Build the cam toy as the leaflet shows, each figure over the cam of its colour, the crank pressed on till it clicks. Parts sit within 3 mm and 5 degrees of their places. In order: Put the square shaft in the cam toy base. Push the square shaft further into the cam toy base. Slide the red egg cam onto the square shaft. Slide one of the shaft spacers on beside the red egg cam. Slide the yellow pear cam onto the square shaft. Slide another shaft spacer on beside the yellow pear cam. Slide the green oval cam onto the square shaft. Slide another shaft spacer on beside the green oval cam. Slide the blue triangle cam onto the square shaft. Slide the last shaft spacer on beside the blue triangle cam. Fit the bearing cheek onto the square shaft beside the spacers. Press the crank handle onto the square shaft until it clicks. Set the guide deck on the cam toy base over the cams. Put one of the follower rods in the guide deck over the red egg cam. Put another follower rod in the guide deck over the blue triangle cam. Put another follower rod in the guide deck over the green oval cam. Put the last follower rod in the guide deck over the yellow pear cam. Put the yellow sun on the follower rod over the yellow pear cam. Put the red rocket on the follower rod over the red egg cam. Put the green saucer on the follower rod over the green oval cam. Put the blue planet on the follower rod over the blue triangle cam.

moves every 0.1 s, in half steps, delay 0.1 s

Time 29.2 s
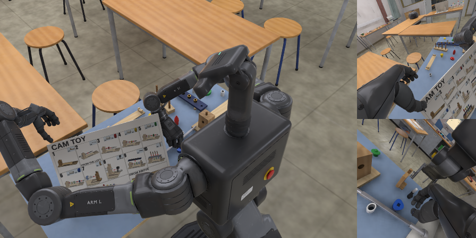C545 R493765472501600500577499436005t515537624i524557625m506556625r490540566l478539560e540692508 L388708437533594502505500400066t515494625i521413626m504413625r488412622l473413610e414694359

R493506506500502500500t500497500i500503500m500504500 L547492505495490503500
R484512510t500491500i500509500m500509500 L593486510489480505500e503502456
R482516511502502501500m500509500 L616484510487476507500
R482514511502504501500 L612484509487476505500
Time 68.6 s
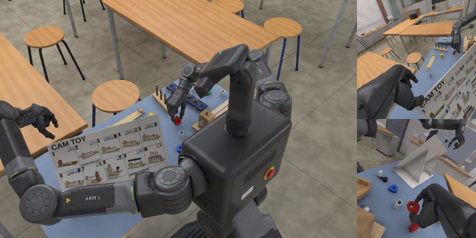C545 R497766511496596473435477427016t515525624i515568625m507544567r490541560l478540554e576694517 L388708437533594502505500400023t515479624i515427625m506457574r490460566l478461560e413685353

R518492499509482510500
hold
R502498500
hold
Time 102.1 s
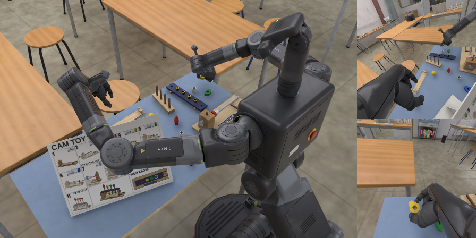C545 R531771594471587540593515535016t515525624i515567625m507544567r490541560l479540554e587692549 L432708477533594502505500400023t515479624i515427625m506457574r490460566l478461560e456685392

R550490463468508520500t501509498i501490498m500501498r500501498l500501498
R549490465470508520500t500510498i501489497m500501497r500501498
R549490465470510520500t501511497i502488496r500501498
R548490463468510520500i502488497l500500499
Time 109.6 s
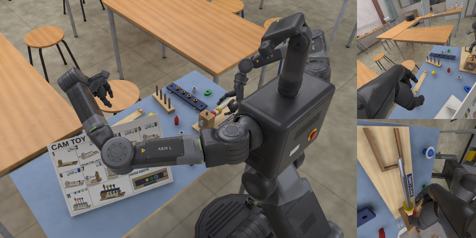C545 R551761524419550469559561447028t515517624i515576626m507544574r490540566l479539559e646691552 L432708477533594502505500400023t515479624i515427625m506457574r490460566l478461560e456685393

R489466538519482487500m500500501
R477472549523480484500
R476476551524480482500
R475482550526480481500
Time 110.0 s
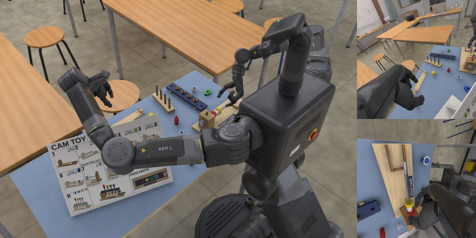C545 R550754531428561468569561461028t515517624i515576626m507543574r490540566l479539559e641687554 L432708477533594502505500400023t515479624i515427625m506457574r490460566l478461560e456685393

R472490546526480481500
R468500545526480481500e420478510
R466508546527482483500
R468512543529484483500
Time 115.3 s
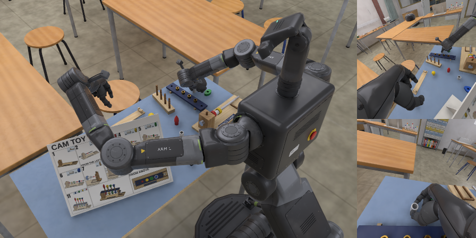C545 R519777576483592536590499545006t515532624i515562625m507544567r490540559l479540554e572697539 L432708477533594502505500400023t515479624i515427625m506457574r490460566l478461560e456685392

R502462501m500500497l500501498
R502450501m500500497r500501498
R502456501
R502476500
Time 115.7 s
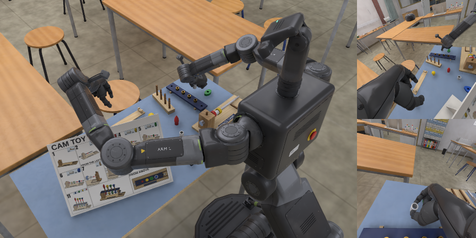C545 R519769577483592536590499545006t515532624i516562625m507544564r490541557l478541552e574692541 L432708477533594502505500400023t515479624i515427625m506457574r490460566l478461560e456685392

R504494499m500501499r499502499l500501499
hold
hold
R524490496487502507500
R545482491475506517500
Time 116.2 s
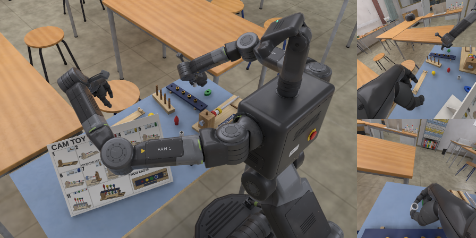C545 R519768577483592536590499545007t515532624i516562625m507545562r490543556l478542551e574690542 L432708477533594502505500400023t515479624i515427625m506457574r490460566l478461560e456685392

R559478487470508520500
R558480483468508520500
R556478484468508520500
R556480484468508520500
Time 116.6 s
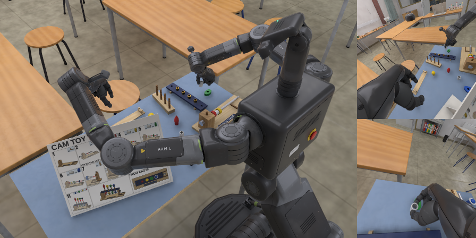C545 R529764574473594519590519538007t515532624i516562625m507545562r490543556l478542551e591685551 L432708477533594502505500400023t515479624i515427625m506457574r490460566l478461560e456685392

R558480483468510518500
R558482483468508518500
R558484483468508520500
R557488482468508520500
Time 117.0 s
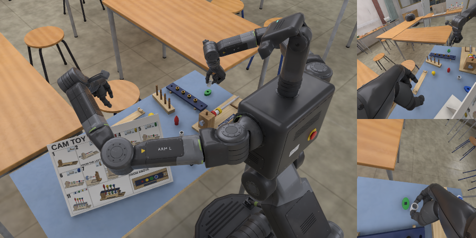C545 R540760570460592500589538526007t515532624i516562625m507545562r490543556l478542551e610683556 L432708477533594502505500400023t515479624i515427625m506457574r490460566l478461560e456685392

R557490482468508520500
R558492483468508520500
R558494483468508520500
R556496484468508518500
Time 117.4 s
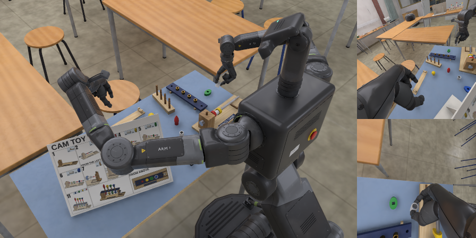C545 R551757565447583483583555510007t515532624i516562625m507545562r490543556l478542551e629684556 L432708477533594502505500400023t515479624i515427625m506457574r490460566l478461560e456685392

R556502484469508518500
R556506484470508520500
R557508482468508520500
R557508482468508520500
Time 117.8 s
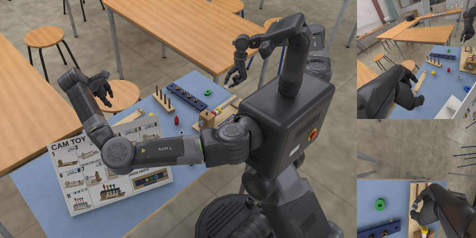C545 R562757562434569470574567492007t515532624i516562625m507545562r490543556l478542551e645687553 L432708477533594502505500400023t515479624i515427625m506457574r490460566l478461560e456685393

R557510482468508520500
R557510482468508520500
R557512482470508520500
R557512482470508520500
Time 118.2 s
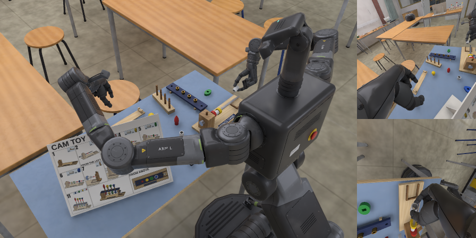C545 R573759558423551460563572471007t515532624i516562625m507545562r490543556l478542551e658689548 L432708477533594502505500400023t515479624i515427625m506457574r490460566l478461560e456685393

R555514480470508520500
R551512481471506517500
R534508487480504511500
hold
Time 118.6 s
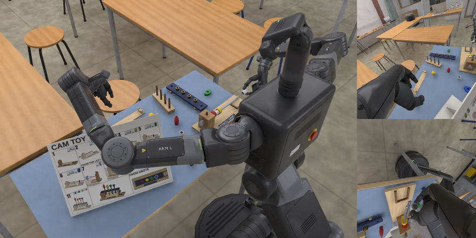C545 R584761554415530456550572452007t515532624i516562625m507545562r490543556l478542551e665690543 L432708477533594502505500400023t515479624i515427625m506457574r490460566l478461560e456685393

hold
hold
hold
hold
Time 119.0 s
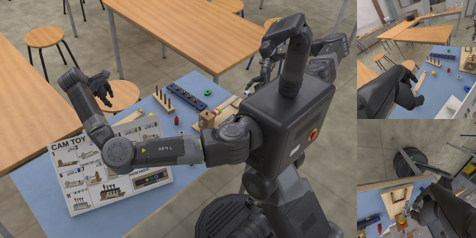C545 R586761554414527456549571449007t515532624i516562625m507545562r490543556l478542551e665690543 L432708477533594502505500400023t515479624i515427625m506457574r490460566l478461560e456685393

R500498498
hold
hold
R500498498
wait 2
R489512505
R476524510500498502500
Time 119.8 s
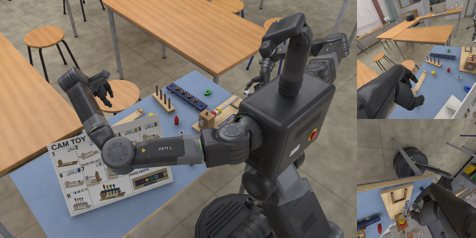C545 R585761554415527456549571450007t515532624i516562625m507545562r490543556l478542551e665690543 L432707477533594502505500400023t515479624i515427625m506457574r490460566l478461560e456685393

R471526509
R474518504
R481508497
R483500488t502509498i501490497
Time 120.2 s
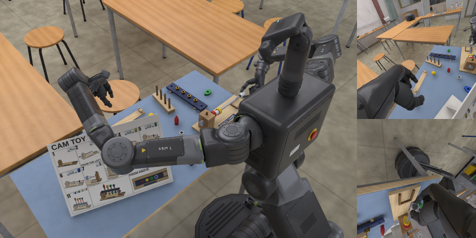C545 R580766555415526455549572450007t515532624i516562625m507545562r490543556l478542551e660694546 L432708477533594502505500400023t515479624i515427625m506457574r490460566l478461560e456685393

R478498479e489496507
R475498475
R477498475
R484498477
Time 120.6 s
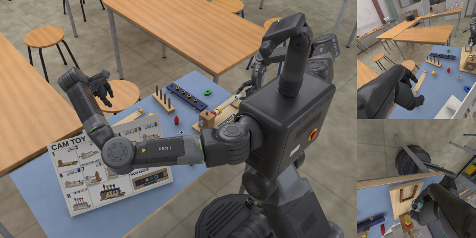C545 R575766551415527455549572450007t517531624i515562625m507545562r490543556l478542551e658694547 L432707477533594502505500400023t515479624i515427625m506457574r490460566l478461560e456685393

R487498481
R488498484
R493498489
hold
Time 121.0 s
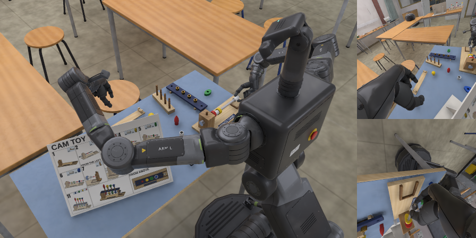C545 R572766548415527455549572450007t517531624i515562625m507545562r490543556l478542551e657694547 L432708477533594502505500400023t515479624i515427625m506457574r490460566l478461560e456685393

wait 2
Rt499510497
R486498487
R461496469500500498500
R445494452501500498500
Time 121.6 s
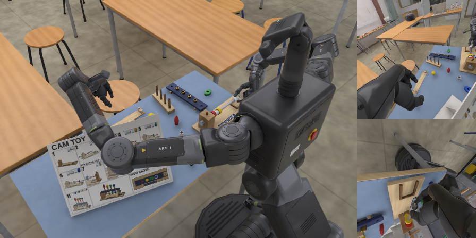C545 R571767547415527455549572450007t516532624i515562625m507545562r490543556l478542551e657694547 L432708477533594502505500400023t515479624i515427625m506457574r490460566l478461560e456685393

R441492447
R443494446501498498500
R446498448
R455498453501500498500
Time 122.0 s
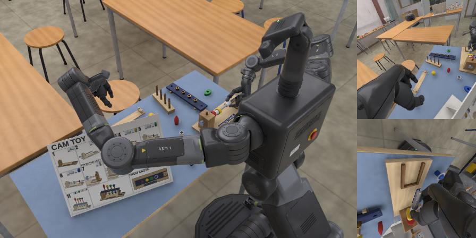C545 R559766537415528455550571451007t515532624i515562625m507545562r490543556l478542551e652696549 L432708477533594502505500400023t515479624i515427625m506457574r490460566l478461560e456685393

R471498466
R485496483
R494498493
hold
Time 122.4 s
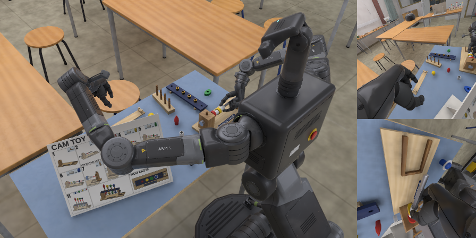C545 R552766530416530455551571451007t515532624i515562625m507545562r490543556l478542551e647697551 L432708477533594502505500400023t515479624i515427625m506457574r490460566l478461560e456685393

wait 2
Rt501505499i501495499
Rt500499500i500499500
R504496499i500501500
Rt500498500i500501500
Rt500498500i500502500
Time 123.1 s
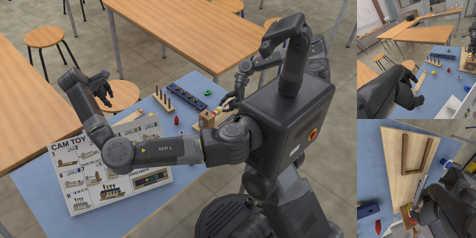C545 R552766530416530455551571451009t515530624i515563625m507545562r490543556l478542551e647697551 L432708477533594502505500400023t515479624i515427625m506457574r490460566l478461560e456685393

Rt500497500i500503500
Rt500492500i500509500m500499504r500498504l500499503
Rt500488500i500511500m500499506r500499504
Ri500509500m500500506r500498507l501498506
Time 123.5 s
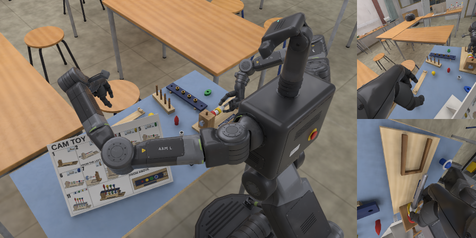C545 R552766530416530455551571451015t515526624i515568625m507545563r490543556l478542551e647697551 L432708477533594502505500400023t515479624i515427625m506457574r490460566l478461560e456685393

Rm499500506r500500504l501499503
Ri500502500m499500506r500500503l500500503
Rr500500502l500500502
Rr500500502
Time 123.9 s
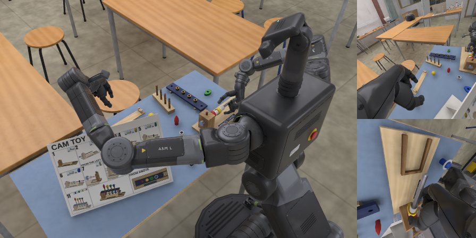C545 R552766530416530455551571451029t515517624i515577625m506544572r490541563l478540556e647697551 L432708477533594502505500400023t515479624i515427625m506457574r490460566l478461560e456685393

Rm500500501r500500502
R511486495l501500501
R531466490r500499501
R537458491497506497500r500499501
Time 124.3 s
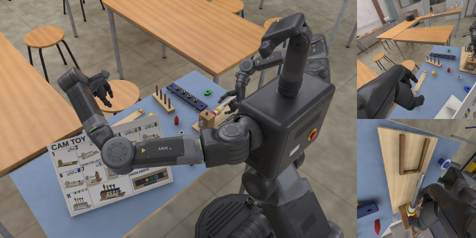C545 R553764529416530455551571451029t515516624i515577625m506544574r490541565l478540558e648697550 L432708477533594502505500400023t515479624i515427625m506457574r490460566l478461560e456685393

R530466497491514490500l500499501
R515476502488520486500
R502482508485524483500e506484500
R497488513483526484500
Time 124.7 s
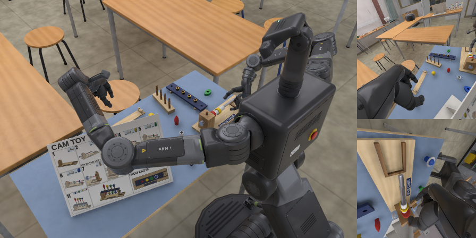C545 R558758529414534462550564442029t515516624i515577625m506544574r490540566l478539560e655693548 L432707477533594502505500400023t515479624i515427625m506457574r490460566l478461560e456685393

R494490516483528482500
R496492516485530481500
R495492514485528481500
R493490514483528480500
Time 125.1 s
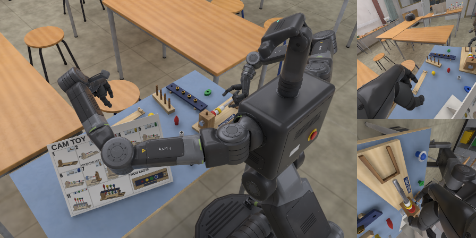C545 R556756533412542476544550425029t515516624i515577625m506544574r490540566l478539560e655691549 L432708477533594502505500400023t515479624i515427625m506457574r490460566l478461560e456685393

R492490517483530480500
R492492517483530482500
R491492515483528482500
R491490515483528482500
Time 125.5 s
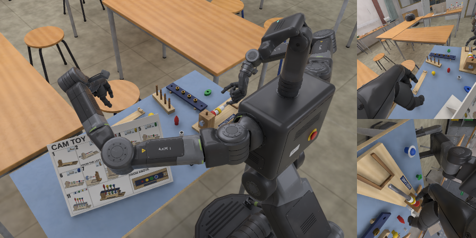C545 R555755537415552488533533412029t515516624i515577625m506544574r490540566l478539560e655690549 L432708477533594502505500400023t515479624i515427625m506457574r490460566l478461560e456685393

R490490517483530482500
R490490517481530482500
R490490517481528482500
R492492517481528482500
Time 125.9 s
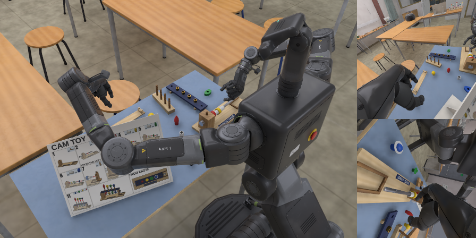C545 R552754541422563498517518403029t515516624i515577625m506544574r490540566l478539560e653689550 L432708477533594502505500400023t515479624i515427625m506457574r490460566l478461560e456685393

R492492518483528482500
R492492518481530482500
R490490517481530482500
R490492517481528482500e487490505
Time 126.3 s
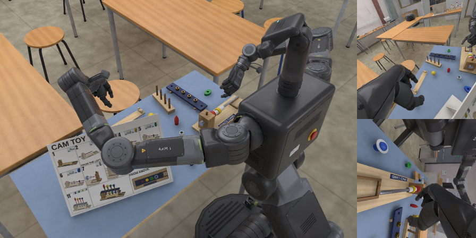C545 R551753546431573504497503400029t515516624i515577625m506544574r490540566l478539560e651688551 L432708477533594502505500400023t515479624i515427625m506457574r490460566l478461560e456685393

R490492517481528482500e487488505
R490492517481530482500e489490505
R490494517482530484500e491494504
R492498517480528484500e489494505
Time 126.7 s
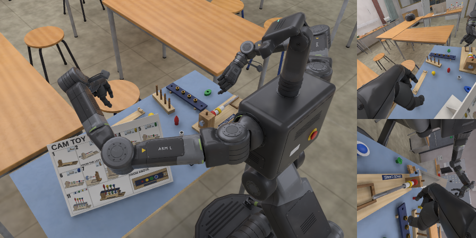C545 R549753550443582506476491403029t515516624i515577625m506544574r490540566l478539560e648686552 L432708477533594502505500400023t515479624i515427625m506457574r490460566l478461560e456685393

R492500518480528484500
R492504518480530484500
R492504518482530484500
R492506517480528486500
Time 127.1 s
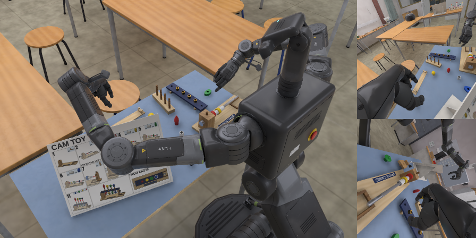C545 R547754554454589505455481413029t515516624i515577625m506544574r490540566l478539560e646685553 L432708477533594502505500400023t515479624i515427625m506457574r490460566l478461560e456685393

R492506517480530486500
R492510518480530484500
R492510518480530484500
R492512517480530486500
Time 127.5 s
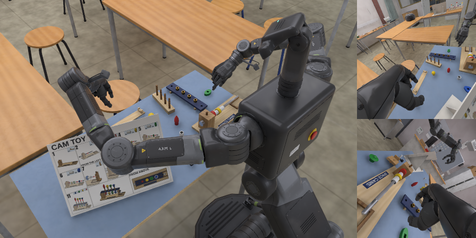C545 R546756558465594499435475428029t515516624i515577625m506544574r490540566l478539560e643685554 L432708477533594502505500400023t515479624i515427625m506457574r490460566l478461560e456685393

R492510517480530486500
R492510517480530486500
R490510519480530486500
R492512518481530488500
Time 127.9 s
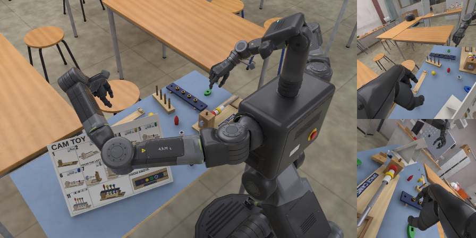C545 R544759561474596492419473448029t515516624i515577625m506544574r490540566l478539560e640685555 L432708477533594502505500400023t515479624i515427625m506457574r490460566l478461560e456685393

R492510518479530489500
R494512516479530489500
R494512516479530489500
R494512518479530489500
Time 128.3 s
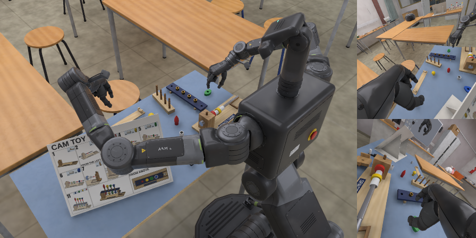C545 R543762565479596482408474471029t515516624i515577625m506544574r490540566l478539560e636686555 L432708477533594502505500400023t515479624i515427625m506457574r490460566l478461560e456685392

R494512518479530491500
R494512518481532490500
R494510518479532491500
R494510518480532493500
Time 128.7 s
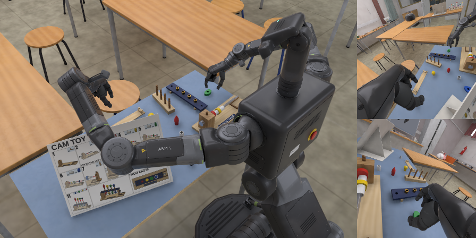C545 R542765568481594472402479496029t515516624i515577625m506544574r490540566l478539560e634686556 L432708477533594502505500400023t515479624i515427625m506457574r490460566l478461560e456685392

R494512518480532493500
R494512518480532493500
R496510517480532493500
R496512517480532495500
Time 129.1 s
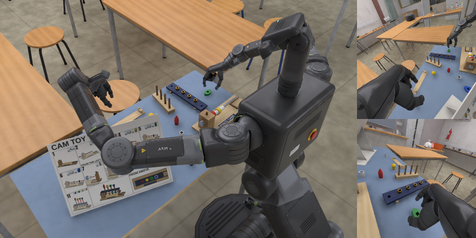C545 R540768572478590462403486522029t515516624i515577625m506544574r490540566l478539560e631687556 L432708477533594502505500400023t515479624i515427625m506457574r490460566l478461560e456685392

R494512518478532495500
R494514518478532495500
R494512518480532495500
R497508513484526496500
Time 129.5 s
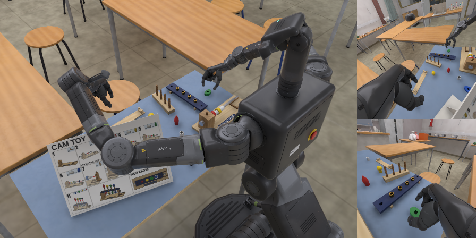C545 R539771575472584454411495545029t515516624i515577625m506544574r490540566l478539560e629688556 L432708477533594502505500400023t515479624i515427625m506457574r490460566l478461560e456685392

R500502506
hold
hold
R500522500
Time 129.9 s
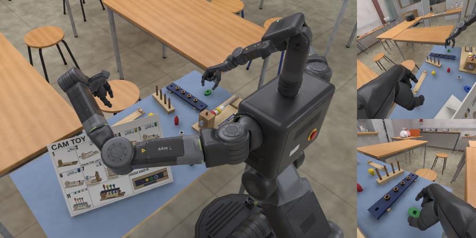C545 R538771576469582452415499553029t515516624i515577625m506544574r490540566l478539560e628688556 L432708477533594502505500400023t515479624i515427625m506457574r490460566l478461560e456685392

R500546500
R501550498
R502536500
R502518500
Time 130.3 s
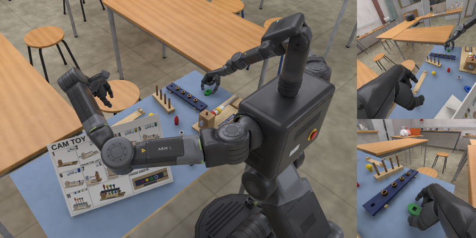C545 R538780576469582452415499552029t515516624i515577625m506544574r490540566l478539560e626694556 L432708477533594502505500400023t515479624i515427625m506457574r490460566l478461560e456685392

hold
hold
hold
R503500497t500505500i500495500
Rt500511500i500489500
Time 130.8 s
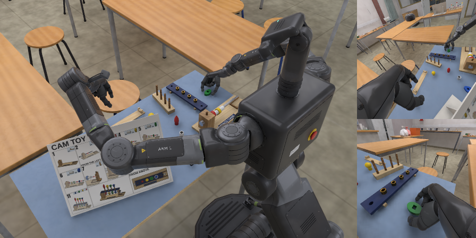C545 R538781576469582452415499553029t515516624i515577625m506544574r490540566l478539560e626696555 L432708477533594502505500400023t515479624i515427625m506457574r490460566l478461560e456685392

Rt500512500i500489500
Rt499511500i500489500
Rt499505500i500498500
Rt499501499i500496499
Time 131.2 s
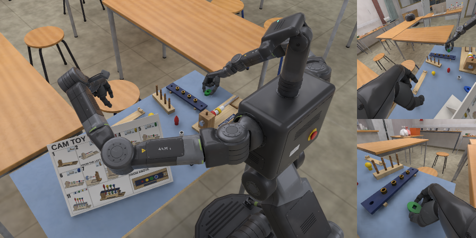C545 R538781576469582452415499553015t516526625i515567626m506544574r490540566l478539560e626696555 L432708477533594502505500400023t515479624i515427625m506457574r490460566l478461560e456685392

R502498500t500506498i501492497m500500497r500500498l501501498
R502494500t500509497i501488496r500500497
R500482498t500506498i501494498m500500497l501500497
R500468498t500504499i500498499m500500497r500500497l500500498
R501454498i500498500m500500497r500500497l500500498
